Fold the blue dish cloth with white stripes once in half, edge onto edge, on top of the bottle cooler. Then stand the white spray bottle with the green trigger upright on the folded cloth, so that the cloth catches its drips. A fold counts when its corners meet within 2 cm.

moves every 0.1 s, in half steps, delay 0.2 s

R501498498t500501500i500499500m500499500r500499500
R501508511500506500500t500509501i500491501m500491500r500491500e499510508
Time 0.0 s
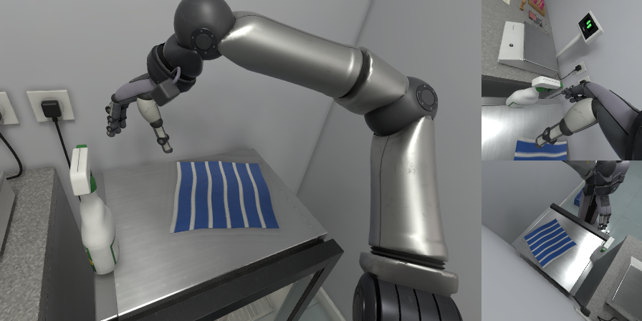C537 R467558333500600500405500531081t513490603i518589604m503589605r489590602e562531333

R502520532500516500500t500512501i500486501m500488500r500488500e499526521
R502538558500528500500t500514500i500487500m500488500r500489500e497544535
R503550579500536500500t500512500i500489500m500488500r500488500e494558544
R505560592500544500500t500511500i500494500m500488500r500488500e492568548
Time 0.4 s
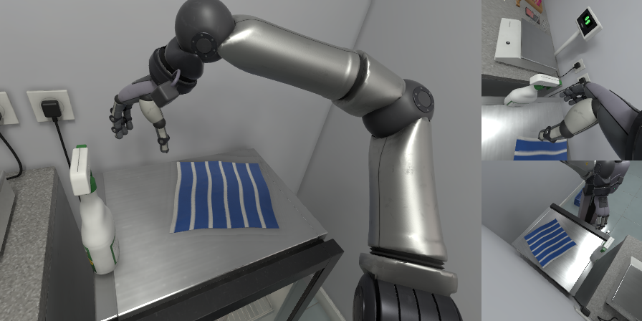C537 R467560336500600500406500535066t513500605i518577605m503580605r490580602e562532334

R505564599502546501500t500507500i500495500m500495500r500495500e491570546
R506564601502548501500i500496500m500495500r500496500e489568539
R506564601502548501500t501511499i500493500e490554528
R508564602500548500500t500501500i500499500m500499500
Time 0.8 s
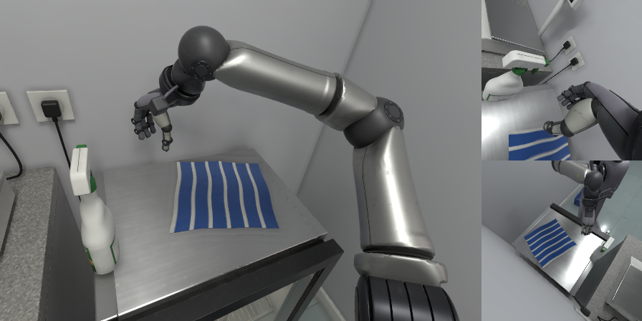C537 R468569351500600499417500556044t513512604i518568605m503568605r490569602e561542341

R508566602500548500500t501514498i500491499m500495499
R506566601500548500500t499496501i500501500m500499500r500499500
R506566601503548499500
R506566601503548499500m500502500
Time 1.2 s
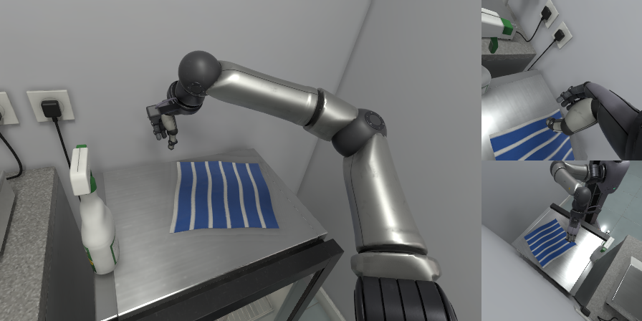C537 R469580367500600499435501576029t513521604i518561605m503564605r490567602e560549345

R506566601503548499500
R507572599502544501500
R507582599502540501500
R506592595502532501500
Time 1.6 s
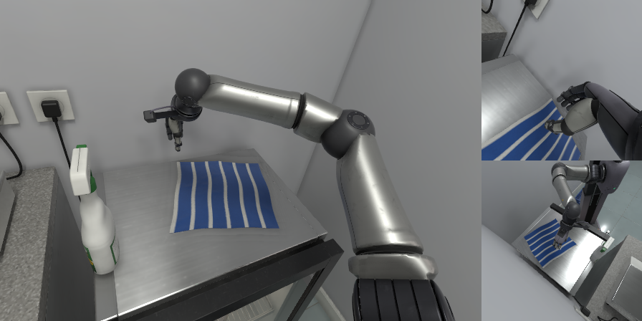C537 R470591384500600499457501590039t512514605i518565605m503565605r490566602e555550345

R506600590502524501500
R505604586502518501500
R506608582502516501500
R505606580502516501500
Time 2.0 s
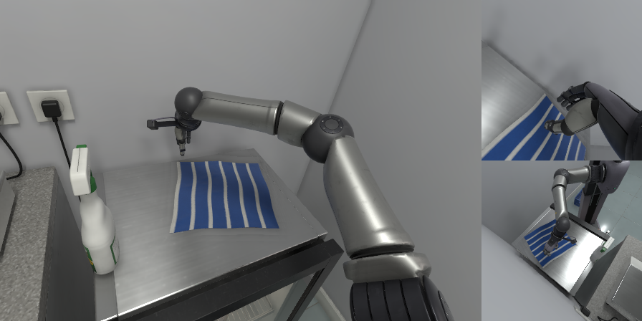C537 R471606400500600499474501597039t512513605i518565605m503566605r490566602e547554345

R504606575502514501500
R503596560502512501500
R502584539
R502558520
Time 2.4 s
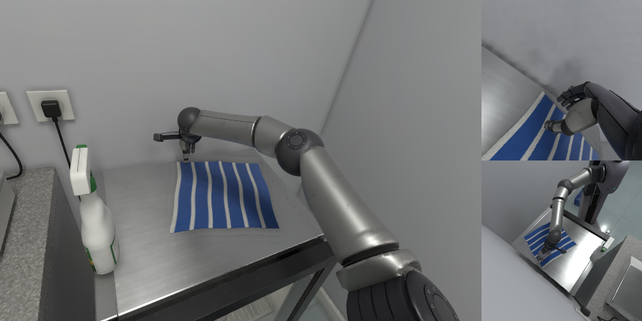C537 R472623413501600500483500598039t512513605i518565605m503566605r490566602e537562345

R502532507
hold
R501502498
hold
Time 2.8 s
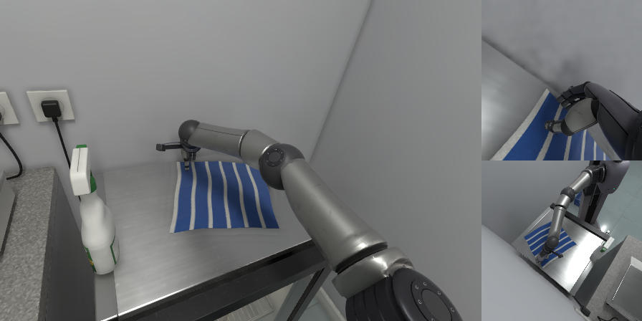C537 R472633417501600500485500599039t512513605i518565605m503566605r490566602e531571343

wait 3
R502496494
R502494494
hold
hold
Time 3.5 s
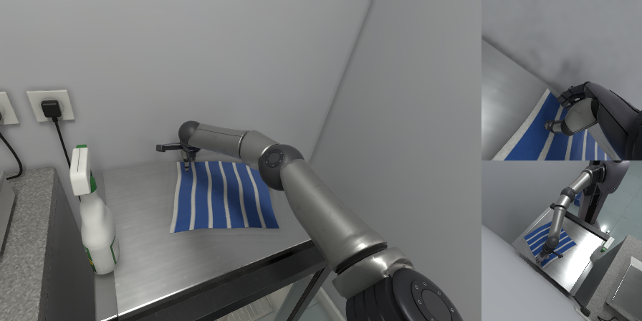C537 R472633417500600500485500599039t512513605i518565605m503566605r490566602e530571343

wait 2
R496502499
R494504500
R490506499
R490506499
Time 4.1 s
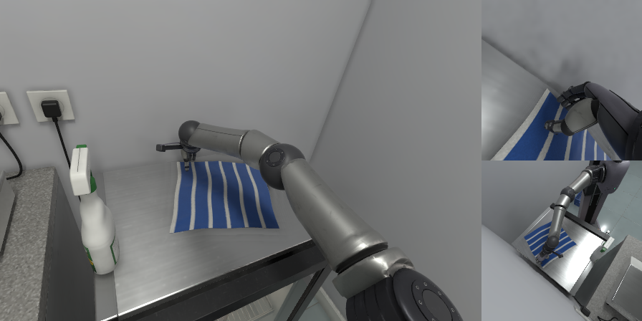C537 R472633417500600500485500599039t512513605i518565605m503566605r490566602e531571343

R490508499
R489508501499500502500
R490508499
R492510497
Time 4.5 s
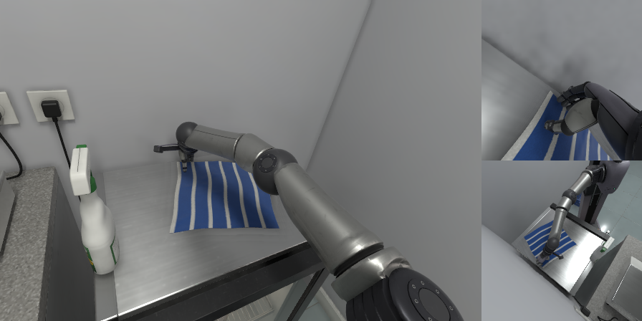C537 R470635417500600500485500599039t512513605i518565605m503566605r490566602e528574342

R497512497
R501512498
R501512498
R501498498t501500499
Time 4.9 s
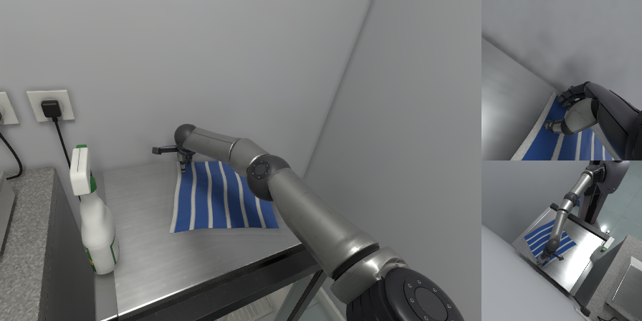C537 R469636417500600500485500599039t512513605i518565605m503566605r490566602e525577341

hold
hold
hold
Ri500501500
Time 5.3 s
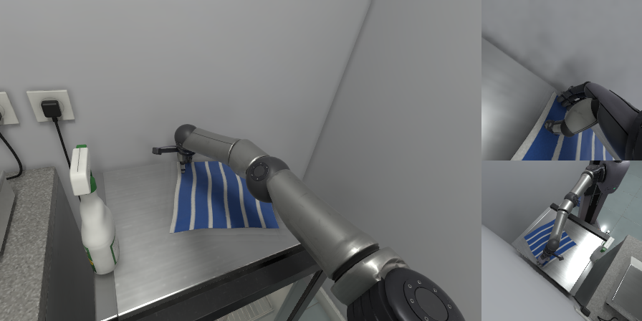C537 R469637417500600500485500599039t513513604i518565605m503566605r490566602e525578341

hold
R501498496t500505500i500495500m500496500r500495500
R502500494
R503500492i500495500m500496500r500495500
R503502491t500504500i500495500m500496500r500494500
R503502491i500495500m500496500r500494500
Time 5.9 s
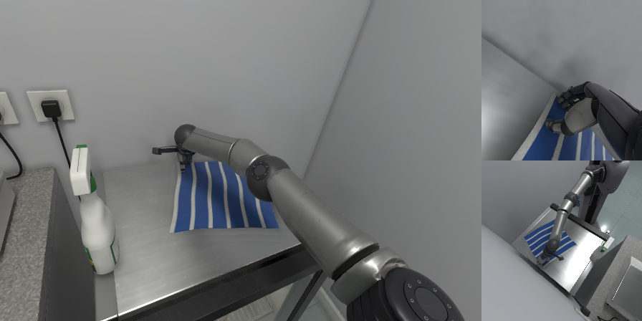C537 R469636417500600500485500599033t513516604i518562605m503563605r490562602e525577341

R501502490t500503500i500495500m500496500r500494500
R501504490t500503500i500495500m500496500r500494500
R502504488t500503500i500495500m500496500r500494500
R504504489t500503500i500495500m500496500r500494500
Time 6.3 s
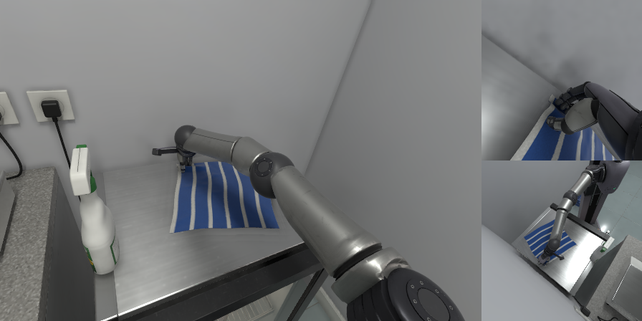C537 R469637416499600500485500599024t513520604i518557605m503558605r490556602e526575342

R502504488t500503500i500495500m500496500r500494500
R501504490t499503500i500495500m500496500r500494500
R501504490t499503500i500495500m500496500r500494500
R503504491t500503500i500495500m500496500r500494499
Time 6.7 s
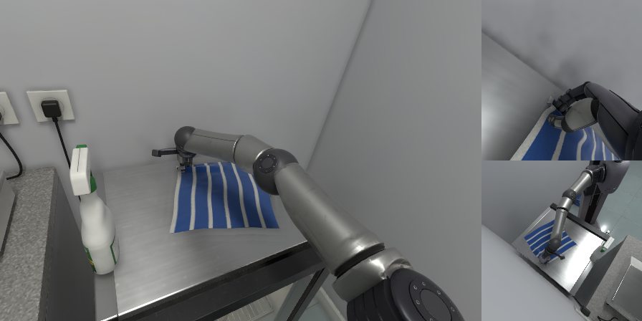C537 R469637415499600500485500599015t513524604i517551605m503553605r490548603e528573342

R504504489t500504500i500495500m500496500r500494499
R504504489i500495499m500496500
R502504488t500504500i500495499m500496500
R501504490t500504500i500496499m500496500
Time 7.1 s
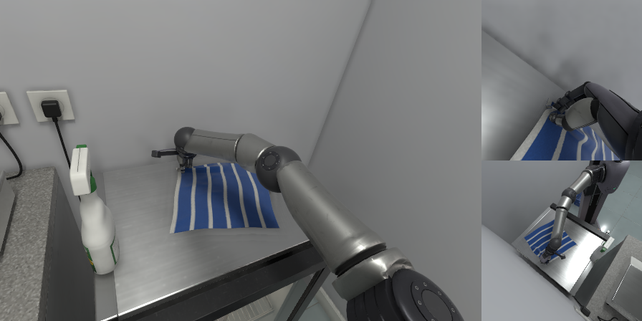C537 R469637414499600500485500599006t513528604i517545605m503548605r489541602e529572343

Rt500504500m500496500
Rt500505500i500496499m500495500
Rt500506500i500499500m500495500
Rt500503499m500499499
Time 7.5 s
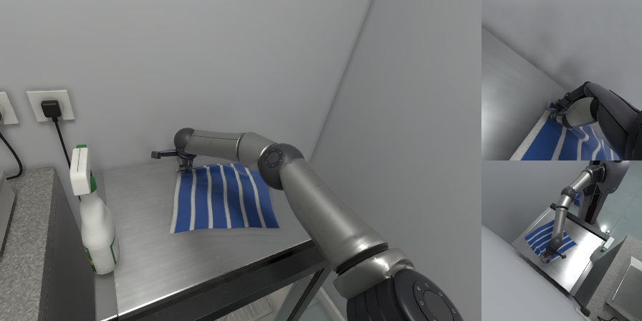C537 R470637413499600500485500599000t513531605i518543605m503543605r489539602e530571343

Rt502521492i498487495m501494497
Rt505535481i497477489m501489494
Rt507542471i497472483m501486492
hold
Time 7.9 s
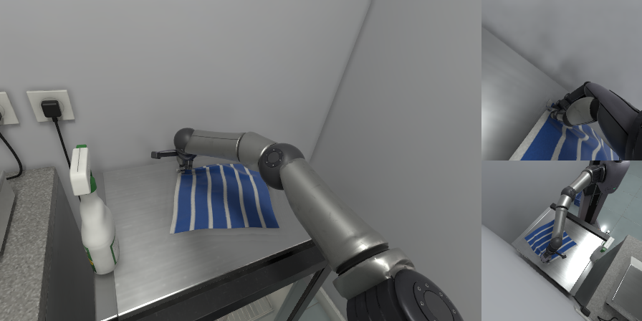C537 R470636412499600500485500599000t512533605i516543606m504541605r489538602e530571343

R501494498i497473484
R503478492499498497500
R504458482497496497500
R506440458491488495500
R510434432485482495500
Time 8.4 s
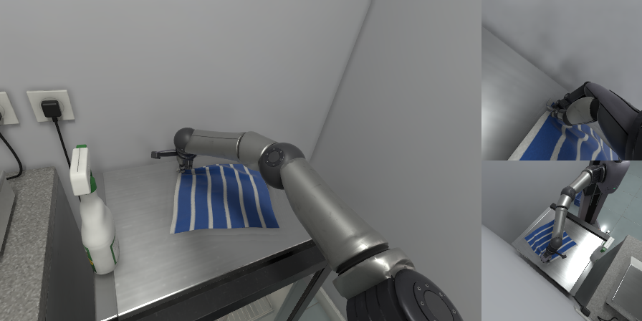C537 R470636412500600500485500599000t513534604i518542606m504540605r489538602e530570343

R511444409481476494500
R511458396477472494500
R512472388477472492500e566474511
R511482384481476494500
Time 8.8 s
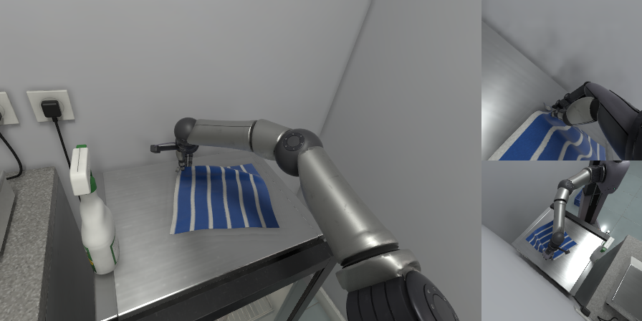C537 R471627404503600493477507597000t513534604i518542606m504540605r489538602e538561345

R512494382487482496500
R514506382t507540472
R514526389
R512542401
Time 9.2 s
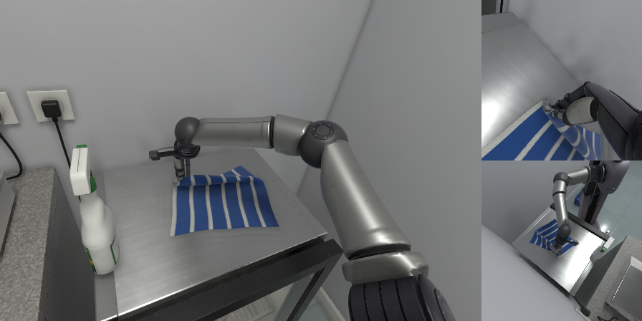C537 R473624386507598484464518592000t513534604i518542606m504540605r489538602e548557346

R507554429
R504554455498500499500e494516504
R503540478e494516504
Re499512504
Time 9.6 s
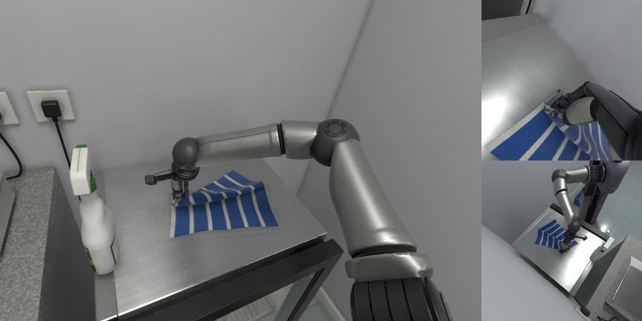C537 R475629370508598483463519591000t513534604i518542606m504540605r489538602e551556347

hold
hold
hold
hold
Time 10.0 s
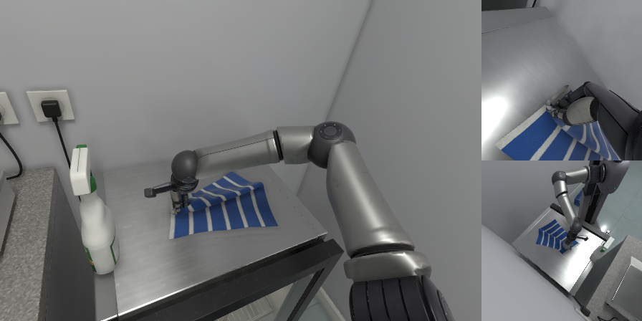C537 R475634367508598482463520591000t513534604i518542606m504540605r489538602e551558347

hold
hold
R498500499
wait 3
R501500498t506540473
R501500496t505534479i497478488m501491494r500503501
Rt502512494i499499499m500506499r499514502
R502500494t500486500i500518501m500518501r499520501
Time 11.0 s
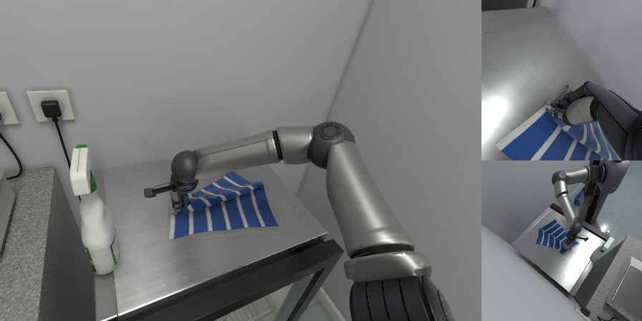C537 R475634367508598482463520591000t513534604i518542606m504540605r489538602e550558347

R501498492t500478501i499520500m500520501r500520500
R501494479t500475501i500521498m501516500r501511499
R503490465t500487500i500510498m501511499r501509499
R504492451i500504500m500506500
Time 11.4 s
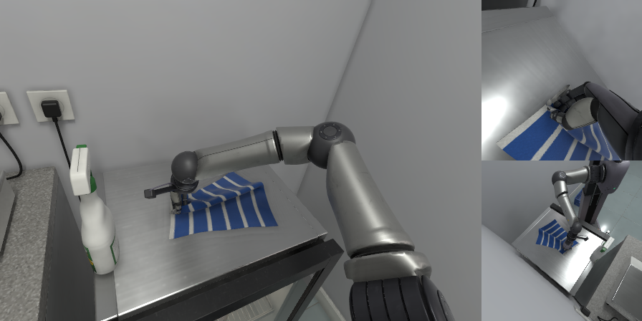C537 R475635367508598482463520591018t513525604i518556607m503556606r489557603e551558347

R506494445
R504496442i500499500
R505498441t500501500
R505498441
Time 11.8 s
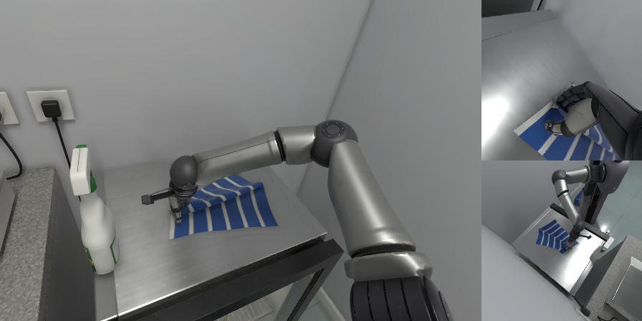C537 R475634360508598482462520591041t513512604i518567606m503566605r490566602e551557347

R505498441
R505498441
R504494442
R504468455e507492498
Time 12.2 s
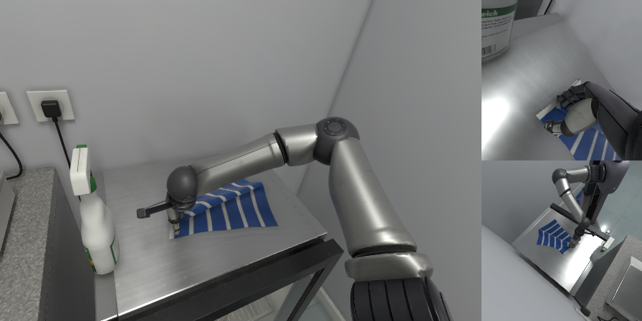C537 R476634351508598482463520591040t513513604i518565605m503566605r490566602e551555346

R508442477
R523436520504504501500
R540446562506510502500
R555468594509514503500
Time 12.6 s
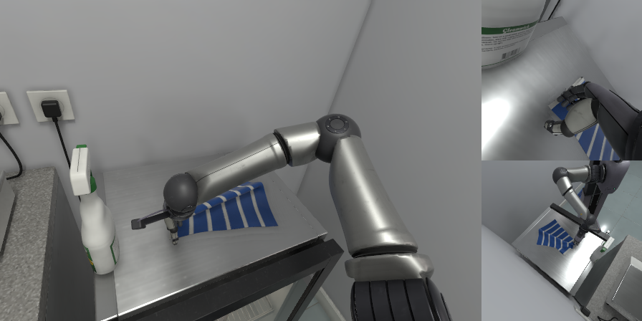C537 R477630344508598482463520591040t513513604i518565605m503566605r490566602e551553346

R561482609511514504500e587562518
R561490613511514504500e582596519
R561494615512514502500e577618515
R562494616514516503500
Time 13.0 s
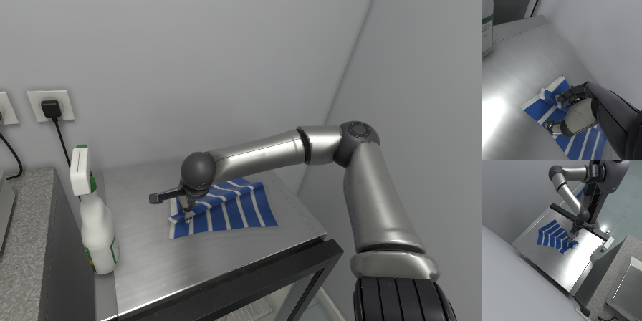C537 R484623356505599486468515593040t513513604i518565605m503566605r490566602e563558348

R566496619514516503500
R566496619514516503500
R564502618512514502500e539560490
R562514616510512501500e528542491
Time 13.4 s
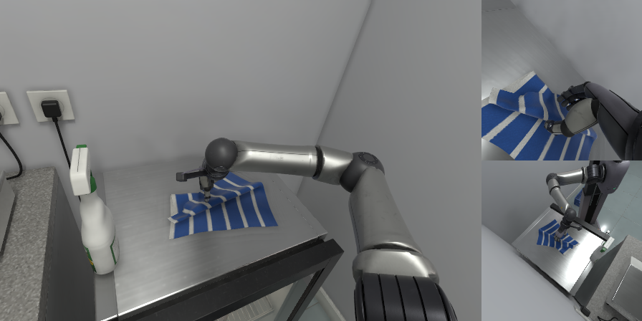C537 R494622376502600492475509596040t513513604i518565605m503566605r490566602e575576349

R561526615508510501500
R558536610508508503500
R553542600506506502500
R540548575
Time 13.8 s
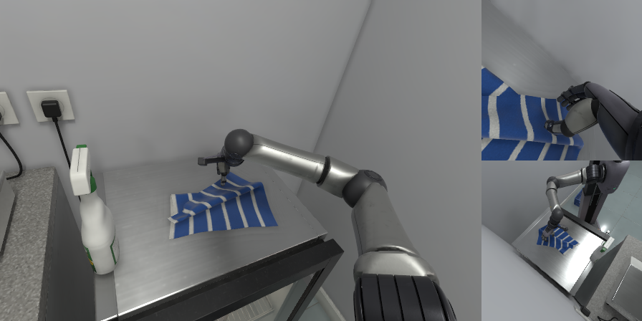C537 R504624395501600497482503598040t513513604i518565605m503566605r490566602e580584348

R527550547
R512536521
R504520508
R500506500502502501500
